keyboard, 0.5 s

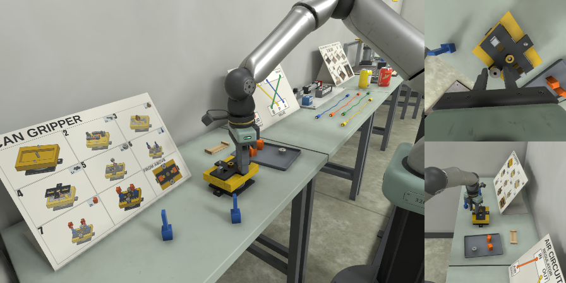R 57 348 601, 0 100 0, -16 0 99, 33. Camera 1229, -3 41 91, 100 8 0

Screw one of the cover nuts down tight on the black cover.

> q8
